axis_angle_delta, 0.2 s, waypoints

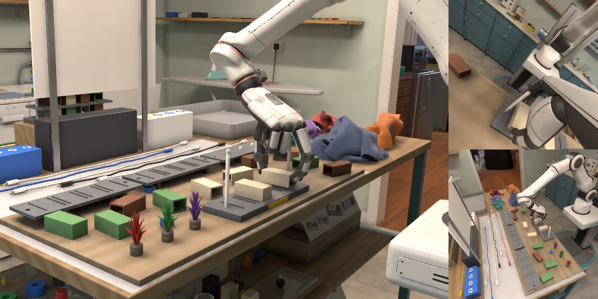R 523 -30 917, 0 0 -100, -100 -1 0, 69, tips 21 23 176, 33 113 178, 9 113 178, -15 61 79, -31 59 72. Base. Camera -74 975 1233, 59 -78 -23, -79 -61 3

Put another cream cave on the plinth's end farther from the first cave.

position: 0.0 0.1 -0.5; gripper: 5.5; thumb: 0.0 1.0 -0.1; index: 0.0 -0.5 -0.1; middle: 0.0 -0.5 0.0; ring: 0.0 0.0 0.0; little: 0.1 -0.1 0.0
base: 0.0 0.0 0.0
